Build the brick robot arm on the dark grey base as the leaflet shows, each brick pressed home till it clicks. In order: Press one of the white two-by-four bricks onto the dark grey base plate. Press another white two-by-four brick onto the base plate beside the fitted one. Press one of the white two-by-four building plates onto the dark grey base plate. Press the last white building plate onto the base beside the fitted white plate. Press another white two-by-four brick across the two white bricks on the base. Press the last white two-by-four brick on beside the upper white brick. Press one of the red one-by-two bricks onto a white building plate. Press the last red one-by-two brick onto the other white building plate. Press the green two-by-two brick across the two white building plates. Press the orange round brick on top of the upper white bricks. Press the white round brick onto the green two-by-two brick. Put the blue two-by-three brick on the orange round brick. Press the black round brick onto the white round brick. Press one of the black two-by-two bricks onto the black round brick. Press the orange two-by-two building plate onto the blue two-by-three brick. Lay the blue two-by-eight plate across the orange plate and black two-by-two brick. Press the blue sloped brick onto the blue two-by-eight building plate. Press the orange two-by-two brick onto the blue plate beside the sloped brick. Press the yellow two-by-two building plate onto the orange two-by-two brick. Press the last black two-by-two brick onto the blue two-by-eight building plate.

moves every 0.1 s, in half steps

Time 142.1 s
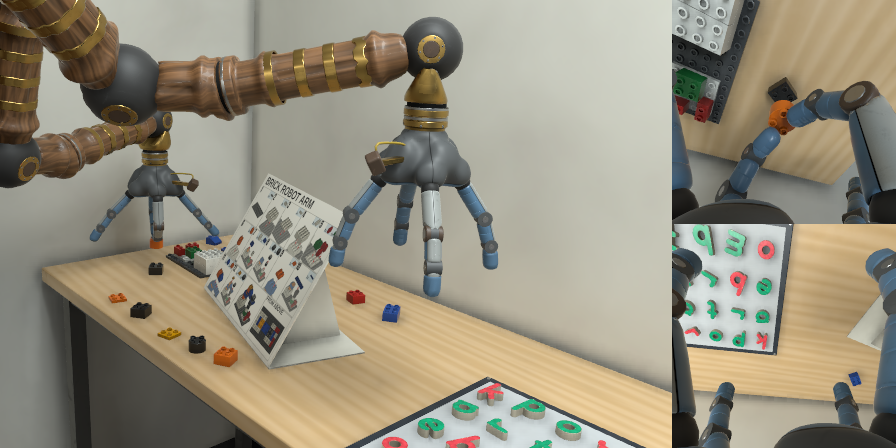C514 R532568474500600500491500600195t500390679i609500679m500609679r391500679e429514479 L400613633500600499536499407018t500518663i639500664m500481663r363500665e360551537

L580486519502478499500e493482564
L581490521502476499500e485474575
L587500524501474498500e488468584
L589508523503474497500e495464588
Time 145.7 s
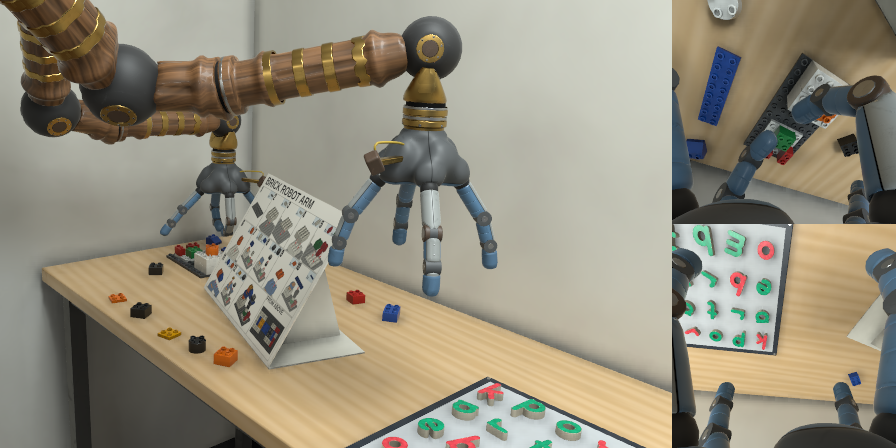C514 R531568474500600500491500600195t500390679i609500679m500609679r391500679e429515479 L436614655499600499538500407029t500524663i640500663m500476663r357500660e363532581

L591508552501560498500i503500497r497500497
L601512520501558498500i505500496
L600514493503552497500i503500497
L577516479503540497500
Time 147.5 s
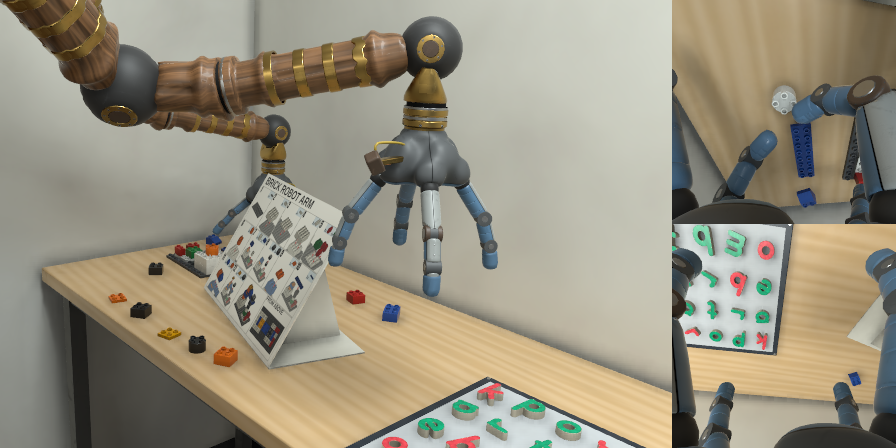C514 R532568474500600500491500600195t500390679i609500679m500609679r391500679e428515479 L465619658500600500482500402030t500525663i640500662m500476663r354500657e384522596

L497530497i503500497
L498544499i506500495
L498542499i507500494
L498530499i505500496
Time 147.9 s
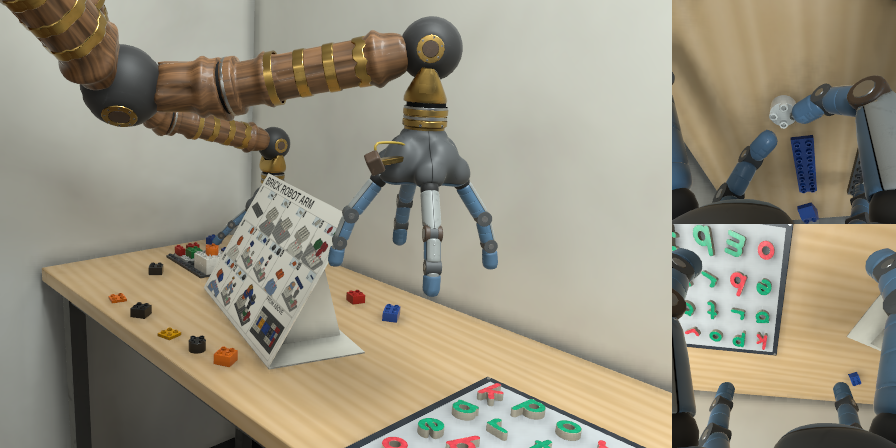C514 R532568474500600500491500600195t500390679i609500679m500609679r391500679e428515479 L464628658500600499482499402030t500525663i643500660m500476663r354500657e387523595

Li503500497
hold
hold
Lt500495500m500505500
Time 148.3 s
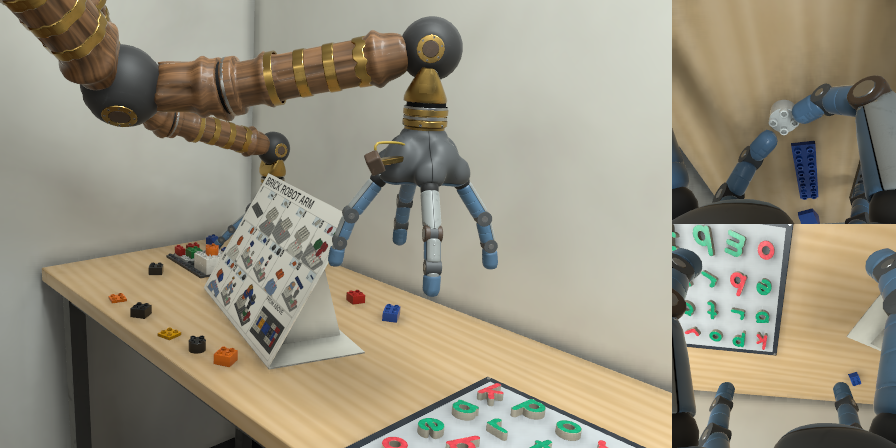C514 R532568474500600500491500600195t500390679i609500679m500609679r391500679e428515478 L464630658500600500482500402030t500525663i646500658m500476663r354500657e388524595

Lt500489500m500511500
Lt500499499i499500501m500502499r501500502
Lt500499500i500501500m500501500r499500500
Lt500498499i499500501m500503498r501500501
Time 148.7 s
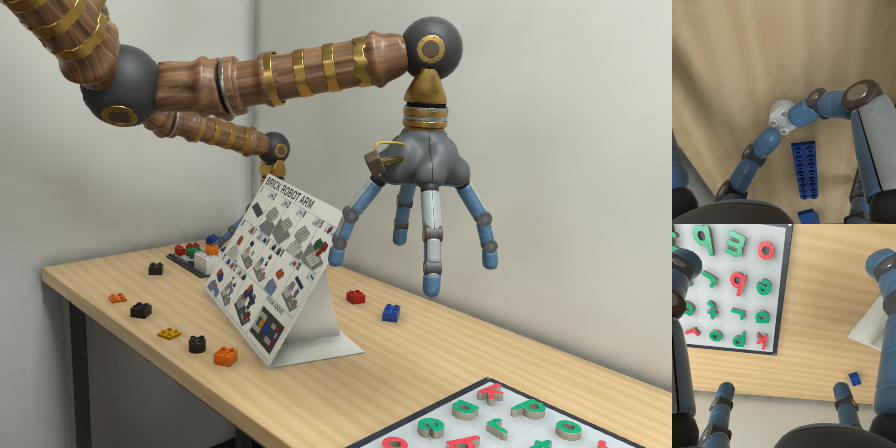C514 R532568474500600500491500600195t500390679i609500679m500609679r391500679e428515478 L464630658500600500482500402020t500520663i646500658m500480663r354500657e388524595

Li497500503m500503499r503500503
Lt500500501i501500500m501500500r500499500
Lt500499499i499500501m500502499r498500498
Lr499500499
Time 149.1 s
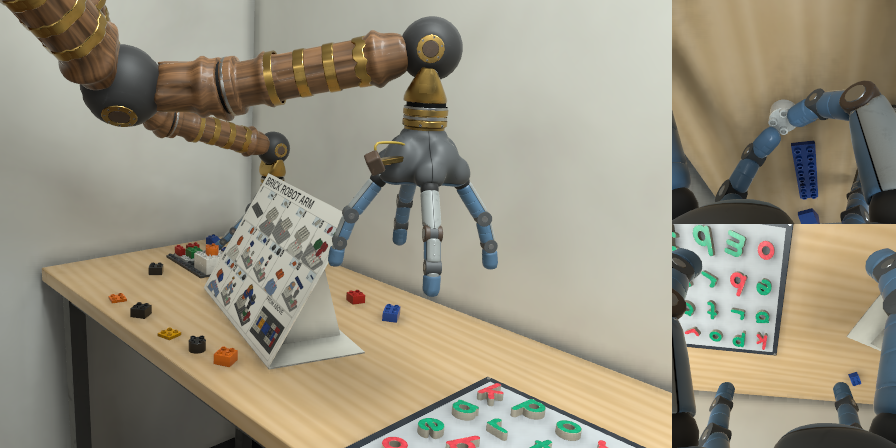C514 R532568474500600500491500600195t500390679i609500679m500609679r391500679e428515478 L464630658500600500482500402018t500518663i644500659m500481663r357500660e388524595

Li498500502r501500501
hold
Li499500501
hold
L493488498500496500500t500498498i498500501m500503498r501500501
L487470497500492500500i498500502r502500502
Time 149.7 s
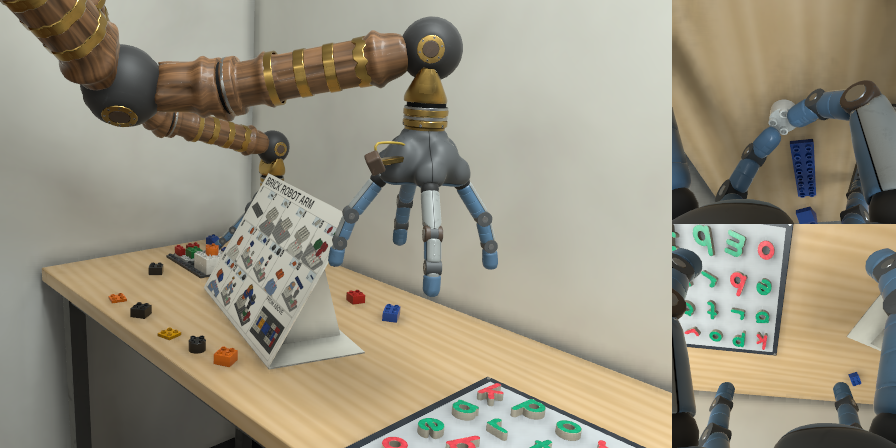C514 R532568474500600500491500600195t500390679i609500679m500609679r391500679e428515478 L464628658500600500484500401018t500518663i641500662m500481663r358500661e387524595

L468454498500482500500i498500502r503500502
L439444498500468500500i495500504r503500502
L414446497500460500500i498500502r502500502e432518471
L400456499500454500500r505500504
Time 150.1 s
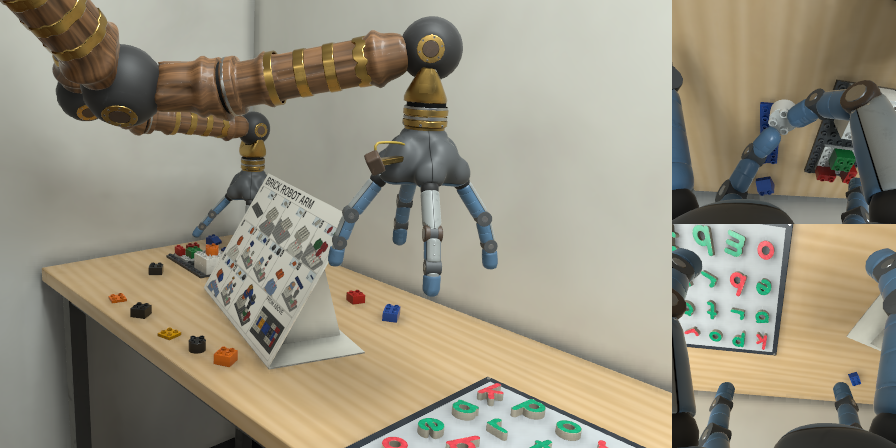C514 R531568474500600500491500600195t500390679i609500679m500609679r391500679e428515479 L449617658501600501509501400018t500518663i636500666m500481663r361500664e374526591

L392468499498452501500
L390480499498452501500i502500498r502500501
L390492499499450502500
L394506498499450502500t500498499r501500500
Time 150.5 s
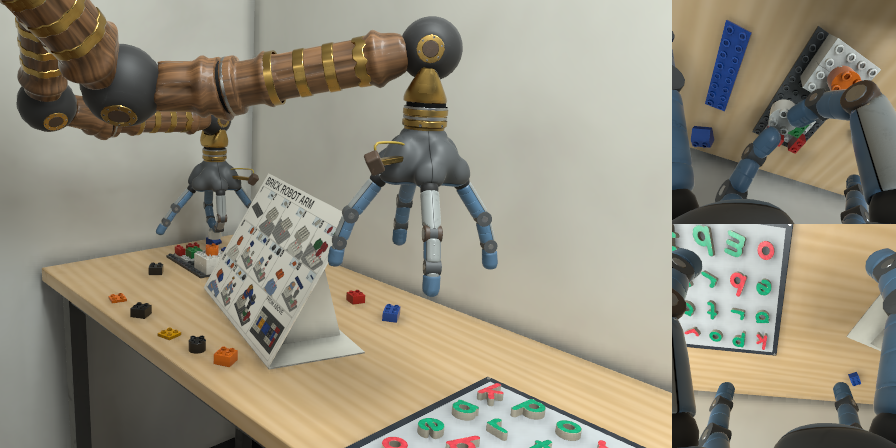C514 R532568474500600500491500600195t500390679i609500679m500609679r391500679e429514478 L425614659500600501546501411018t500518663i634500667m500481663r365500666e359531580

L413518499498456501500r502500502
L444530499498470501500
L472528497499484502500
L491512496501494502500m499504498r498500498
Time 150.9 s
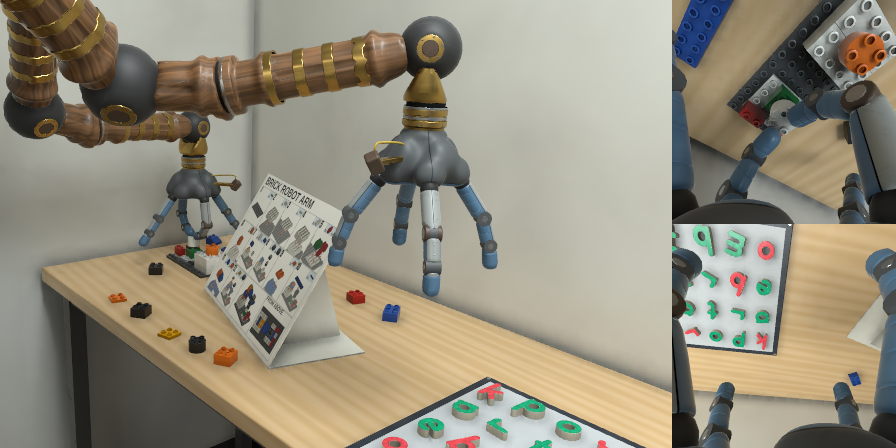C514 R532568474500600500491500600195t500390679i609500679m500609679r391500679e429514478 L415619659500600500563499422018t500518663i634500668m500481663r366500668e356534574

Lr496500496
Lr497500497
Lr502500501
hold
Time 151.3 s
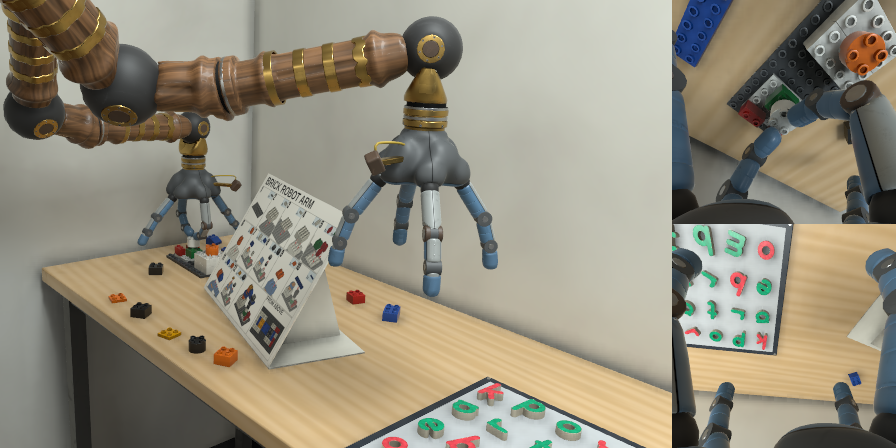C514 R532568474500600500491500600195t500390679i609500679m500609679r391500679e429514478 L415619659500600500562500422018t500518663i634500668m499481663r365500666e356535573

L498498499
L498500501500504500500
L501500502500506500500
L500500500
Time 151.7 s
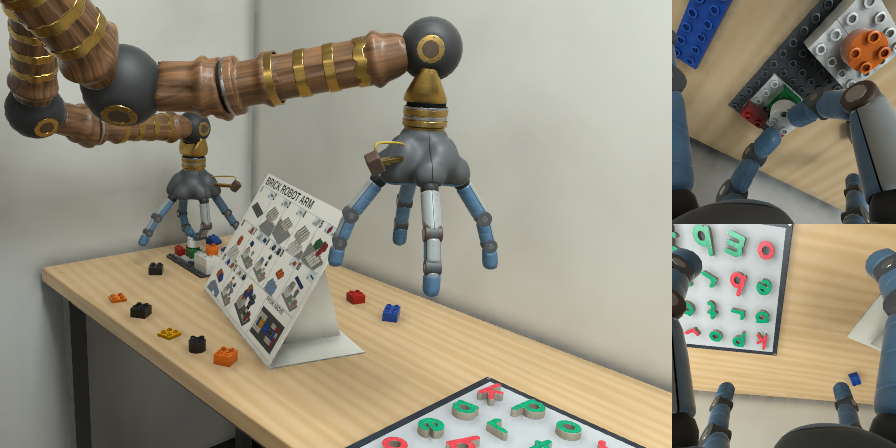C514 R532568474500600500491500600195t500390679i609500679m500609679r391500679e429514478 L415620660500600500560500420018t500519663i634500668m499481663r367500667e356534574

L499502498
L499504498
L501504498
L499502498
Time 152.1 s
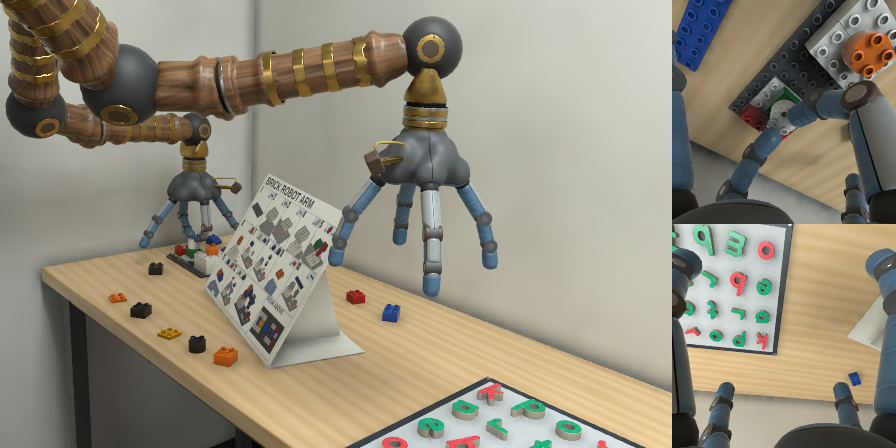C514 R532568474500600500491500600195t500390679i609500679m500609679r391500679e429514478 L415621660500600500560500420018t500519663i634500668m499481663r367500667e356534574

L495500497
L497500497
L499502496
L499510496
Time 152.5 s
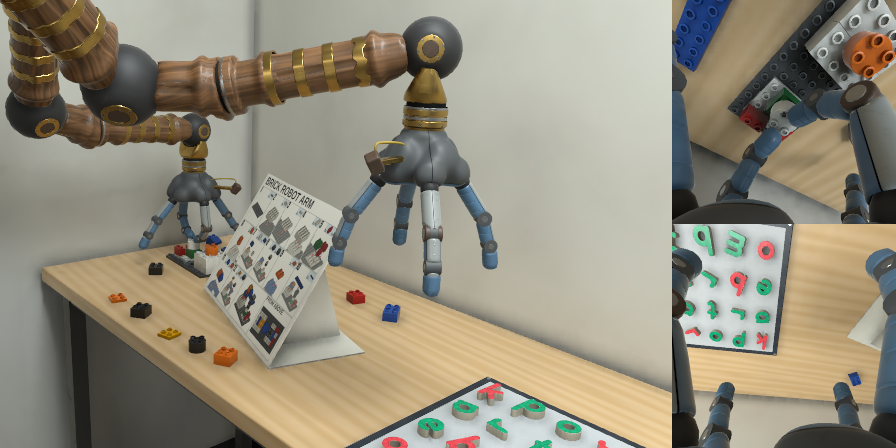C514 R532568474500600500491500600195t500390679i609500679m500609679r391500679e429514478 L415621660500600500560500420018t500518663i634500668m499481663r367500667e356534574

L499520496m501504498
L499518496
hold
hold
L499502498
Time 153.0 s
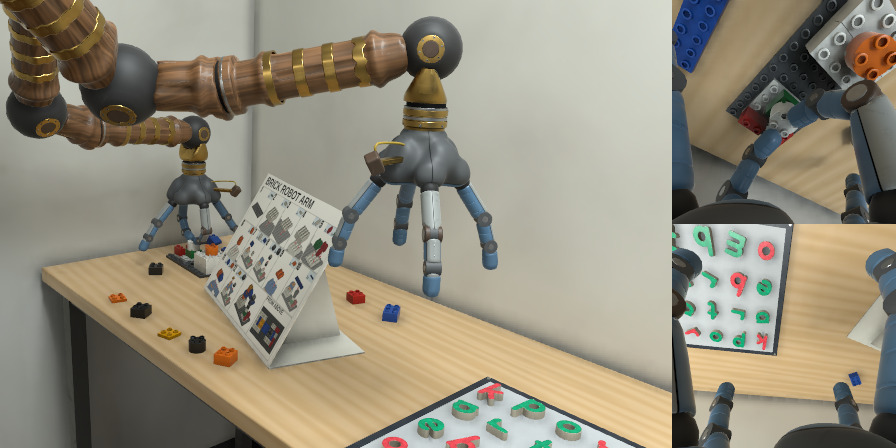C514 R532568474500600500491500600195t500390679i609500679m500609679r391500679e429514478 L415623659500600500560500420018t500519662i634500668m499481662r367500667e357534574

L499494498i504500497m501504499
L499490498t500499499i501500499m500501499
L499488496t500500499i501500500m500499499
L497480497t500502499m500498499
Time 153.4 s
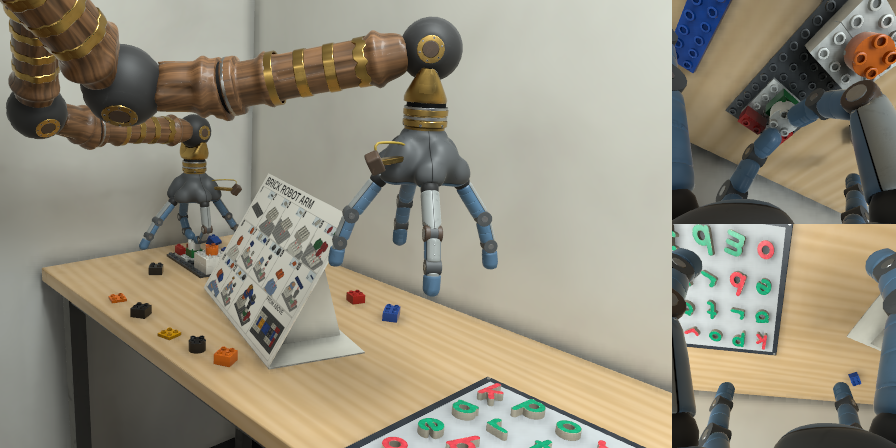C514 R532568474500600500491500600195t500390679i609500679m500609679r391500679e429515479 L415621660500600500560500420018t500519662i633500669m499481663r367500667e356534574

L497472497t500500499i501500499m500501500
L497458497t500505500i507500495m500495500r494500496
L499440498500502500500t500510501i509500493m501490501r491500493e496492507
L503412497500506500500t500511501i509500492m501488500r490500493
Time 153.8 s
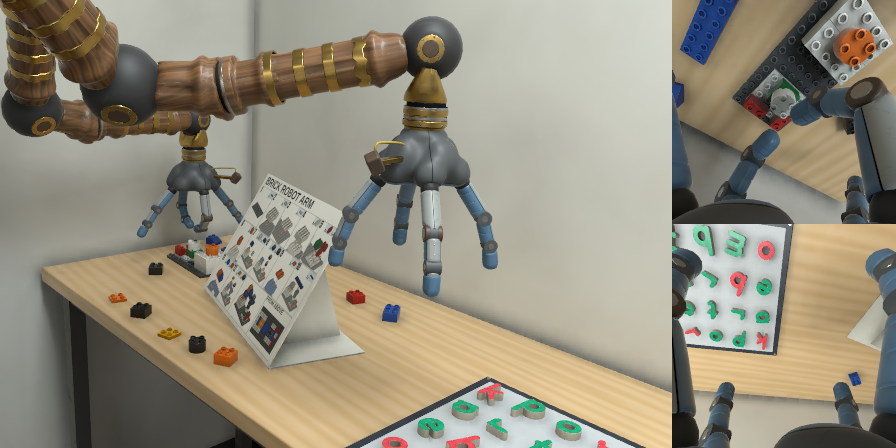C514 R532568474500600500491500600195t500390679i609500679m500609679r391500679e429514478 L415612659500600500560500420028t500524662i638500664m499477662r362500664e354533574

L510390493500510500500i507500494r493500494
L518380489498518501500t500503500m500496500
L525378487498526501500r498500498
L531378485498530501500
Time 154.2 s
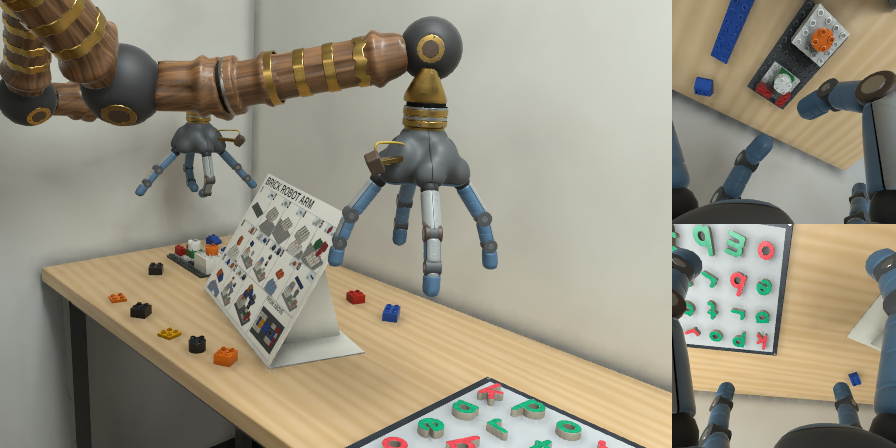C514 R532568474500600500491500600195t500390679i609500679m500609679r391500679e429514478 L419587658500600501549501413043t500531663i646500658m500469662r355500658e350528579

L533380485498532501500r499500499
L531382485498532501500
L531386485498532499500
L525408487498526499500i500500499e494442554
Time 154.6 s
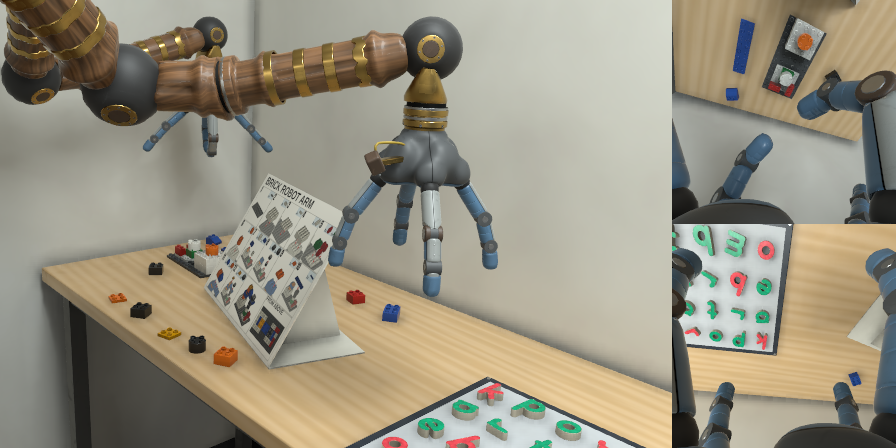C514 R532568474500600500491500600195t500390679i609500679m500609679r391500679e429514478 L426561655500600501526501403043t500531663i646500658m500469662r354500657e348518589

L516436489498518501500e489446544
L507466494i501500499e497468526
hold
hold
